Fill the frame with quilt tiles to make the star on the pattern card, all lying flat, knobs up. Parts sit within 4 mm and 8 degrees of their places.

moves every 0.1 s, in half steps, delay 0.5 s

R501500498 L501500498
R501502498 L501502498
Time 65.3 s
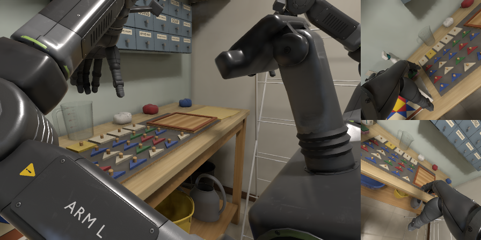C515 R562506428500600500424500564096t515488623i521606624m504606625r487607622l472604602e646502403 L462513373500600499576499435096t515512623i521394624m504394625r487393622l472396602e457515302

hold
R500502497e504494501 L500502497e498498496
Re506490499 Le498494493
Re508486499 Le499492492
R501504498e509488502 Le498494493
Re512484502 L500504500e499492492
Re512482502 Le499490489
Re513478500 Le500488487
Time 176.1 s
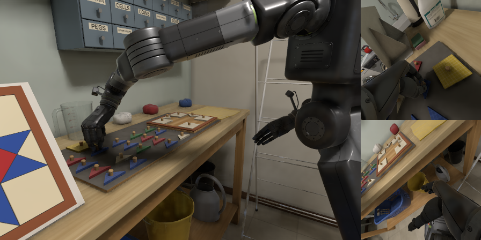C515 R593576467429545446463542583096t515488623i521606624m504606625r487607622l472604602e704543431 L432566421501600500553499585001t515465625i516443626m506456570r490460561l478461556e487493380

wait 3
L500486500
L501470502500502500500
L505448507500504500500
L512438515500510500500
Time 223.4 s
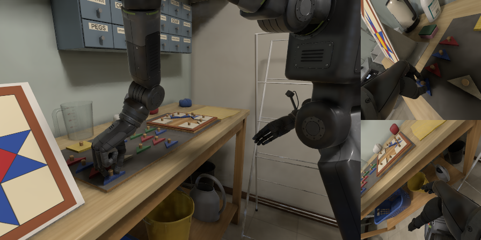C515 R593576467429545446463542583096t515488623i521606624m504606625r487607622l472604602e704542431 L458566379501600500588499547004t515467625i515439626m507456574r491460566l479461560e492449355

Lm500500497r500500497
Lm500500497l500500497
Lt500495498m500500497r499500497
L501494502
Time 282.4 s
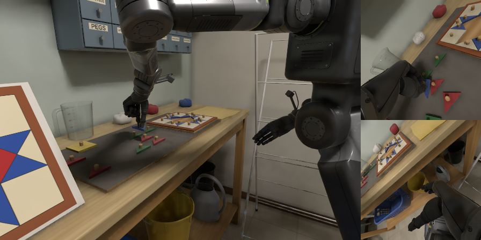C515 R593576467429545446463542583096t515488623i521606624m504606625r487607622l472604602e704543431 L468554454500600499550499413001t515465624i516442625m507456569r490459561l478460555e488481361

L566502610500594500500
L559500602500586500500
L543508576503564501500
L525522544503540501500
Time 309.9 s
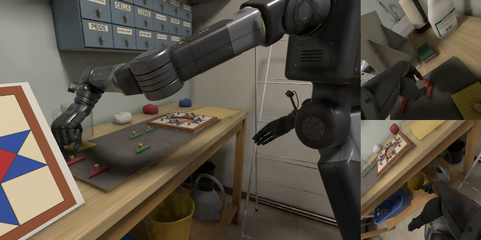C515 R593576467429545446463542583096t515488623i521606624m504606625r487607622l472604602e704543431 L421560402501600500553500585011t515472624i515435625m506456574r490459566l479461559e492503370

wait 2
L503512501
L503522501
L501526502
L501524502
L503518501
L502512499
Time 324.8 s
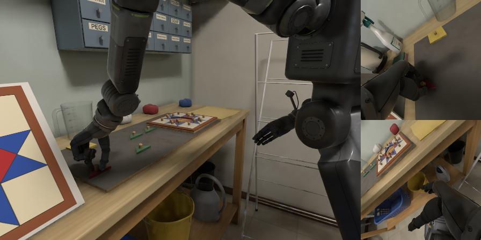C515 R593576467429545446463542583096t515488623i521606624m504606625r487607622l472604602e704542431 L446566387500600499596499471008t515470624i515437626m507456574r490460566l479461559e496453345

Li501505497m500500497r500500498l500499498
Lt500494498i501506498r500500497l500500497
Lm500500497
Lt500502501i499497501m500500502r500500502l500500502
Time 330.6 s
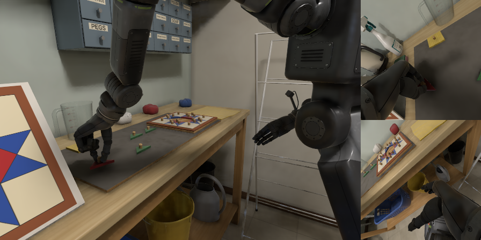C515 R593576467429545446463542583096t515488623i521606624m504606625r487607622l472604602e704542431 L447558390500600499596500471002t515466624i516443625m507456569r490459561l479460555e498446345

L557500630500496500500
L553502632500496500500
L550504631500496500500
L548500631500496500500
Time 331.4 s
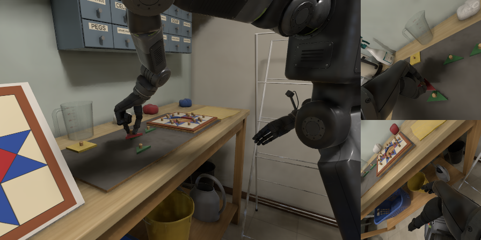C515 R593576467429545446463542583096t515488623i521606624m504606625r487607622l472604602e704542431 L464554433500600499597500475002t515466624i516443625m507456569r490459561l479460555e488472359

L548502631501496502500
L552502630500496500500
L555500631500496500500
L554500629501496502500e551518633
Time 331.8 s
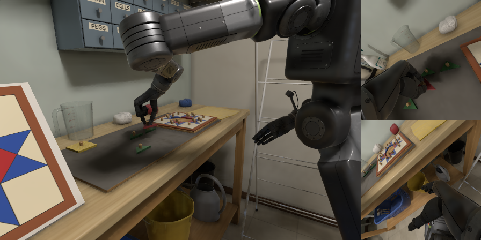C515 R593576467429545446463542583096t515488623i521606624m504606625r487607622l472604602e704542431 L474553460501600499598499478001t515466624i516443625m507456568r490459561l479460555e488496380

L552500624501496502500e557506626
L545500611e558496611
L539506594500498500500
L523522564
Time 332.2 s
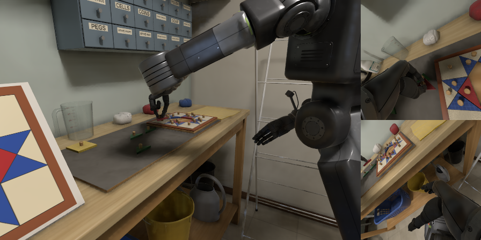C515 R593576467429545446463542583096t515488623i521606624m504606625r487607622l472604602e704542431 L484553487501600499598499481001t515466624i516443626m507456568r490459561l479460555e495508408

L512534534503498501500
L503534509
L503526501
L499514498
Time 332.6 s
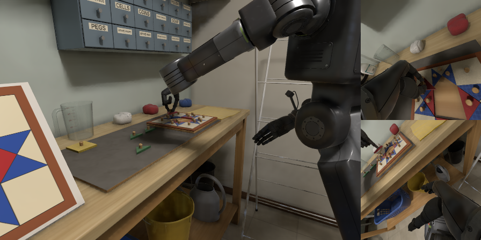C515 R593576468429545446463542583096t515488623i521606624m504606625r487607622l472604602e704542431 L494553512501600499599499484001t515466624i516443626m507456568r490459561l479460555e507507431

hold
hold
hold
hold
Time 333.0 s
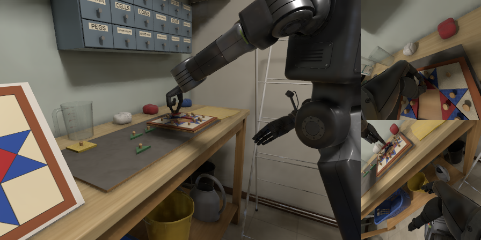C515 R593576468429545446463542583096t515488623i521606624m504606625r487607622l472604602e704542431 L496559518500600499599500485001t515466624i516443626m507456568r490459561l479460555e511509435

L499502498
hold
L501502497
hold
L499502498
hold
L502502499500504500500
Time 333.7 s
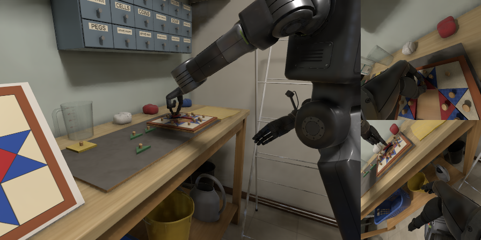C515 R593576468429545446463542583096t515488623i521606624m504606625r487607622l472604602e704542431 L496560518500600500599500485001t515466624i516443626m507456568r490459561l479460555e511509435

L510502498500524500500
L518504496500542500500
L515504494500536500500
L508506497
L503510501
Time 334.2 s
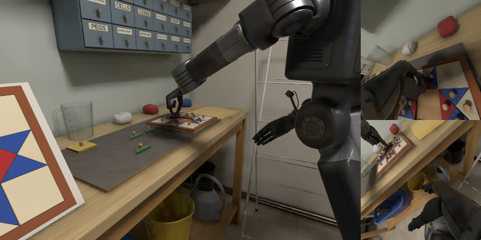C515 R593576468429545446463542583096t515488623i521606624m504606625r487607622l472604602e704542431 L496560518500600500599500484001t515466624i516443626m507456568r490459561l479460555e511509435

L500516500
L500514500500498500500
L497510499500494500500
L492506503500488500500
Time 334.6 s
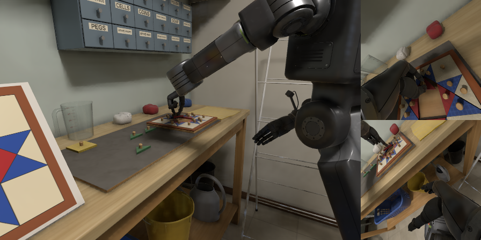C515 R593576467429545446463542583096t515488623i521606624m504606625r487607622l472604602e704542431 L499560517500600500593500463001t515466624i516443626m507456568r490459561l479460555e507510430

L489504504500482500500
L489502504500478500500
L489502504500478500500
L490502502500482500500t500497499i501505499e509492518
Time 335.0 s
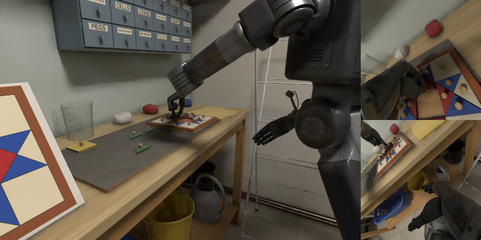C515 R593576468429545446463542583096t515488623i521606624m504606625r487607622l472604602e704542431 L499563517500600500594500465001t515466624i516443626m507456568r490459561l479460555e508511430

L494502502500488500500i501503499e504492511
L496502500t500499500i500501500
Lt501500500i499499500
Lt500501500i499498500
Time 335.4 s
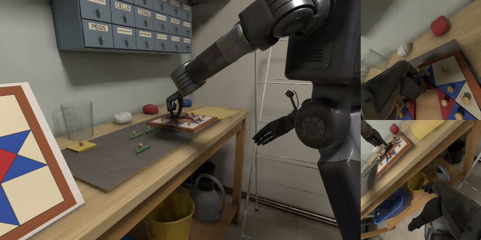C515 R593576468429545446463542583096t515488623i521606624m504606625r487607622l472604602e704542431 L496563518500600499598499478001t515466624i516443626m507456568r490459561l479460555e511511434

L500504500t500502500i500497500
Lt500502500i500497500
Lt500504500i499493500m500500501r500500501l500500501
Lt500503500i499492500m500500502r500500502l500500502
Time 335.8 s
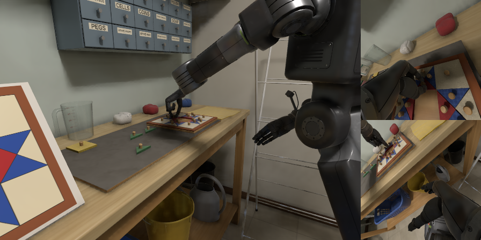C515 R593576468429544446463542583096t515488623i521606624m504606625r487607622l472604602e704543431 L495563518500600500599499484002t515467624i516442626m507456568r490459561l479460555e512510435

Li499492500r500501503l501501503
Lm500500502r500500502
Lm500500502r500500502l500500502
Lm500500502r500500502
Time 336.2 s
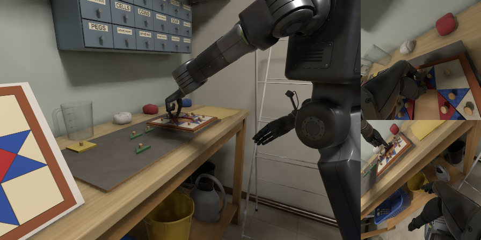C515 R593576468429544446463542583096t515488623i521606624m504606625r487607622l472604602e704543431 L495563518500600500599500484006t515469624i516440625m507456568r490459561l478460555e512510435

Lm499500502l500500501
L500500500m499500502
Li499500500
L500498500i499501500m500500502
L500496500i500503500
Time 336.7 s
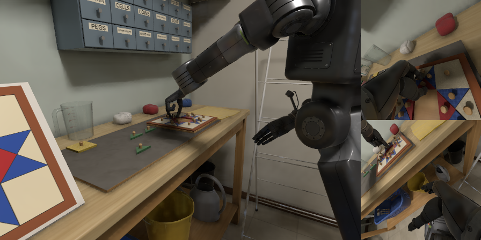C515 R593576468429544446463542583096t515488623i521606624m504606625r487607622l472604602e704543431 L495564518500600500599500484012t515471624i515433625m507456572r490460566l478461559e512510435

Lm500500501
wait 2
L500492500
L500482500
L497468497
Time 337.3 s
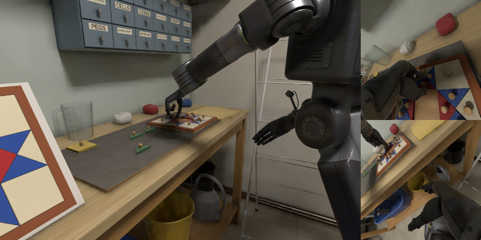C515 R593576468429545446463542583096t515488623i521606624m504606625r487607622l472604602e704543431 L495563518500600499599499484011t515471624i515434625m506457574r490460566l478461559e512510435

L488462485
L465468462500502500500
L442484436
L419498413500504500500e437492410
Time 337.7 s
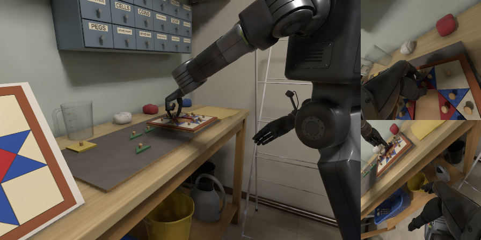C515 R593576468429544446463542583096t515488623i521606624m504606625r487607622l472604602e704543431 L495561518500600500599499484011t515471624i515435625m506457574r490460566l478461559e511509435

L405502399
L398500391500504500500
L399498392500506500500
L399500392500506500500
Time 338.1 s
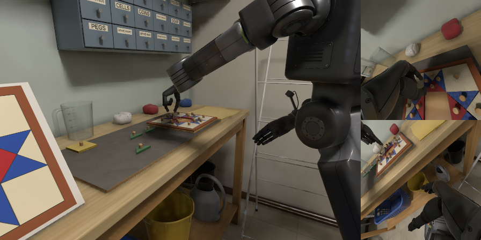C515 R593576468429544446463542583096t515488623i521606624m504606625r487607622l472604602e704543431 L489555511500600500599500483011t515472624i515435625m506457574r490460566l478461559e505508428

L396502391499506498500e465458394
L395504389e472448400
L393504388500504500500
L393502388500504500500
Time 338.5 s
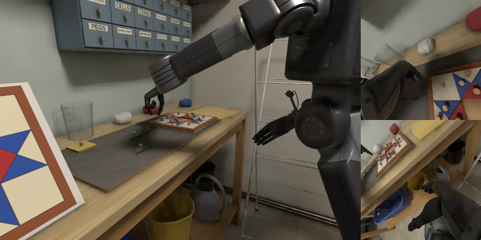C515 R593576468429545446463542583096t515488623i521606624m504606625r487607622l472604602e704543431 L469555490500600500598500479011t515472624i515435625m506457574r490460566l478461559e493505405

L396500391500504500500
L396500391500504500500
L402502395501506502500
L409502403
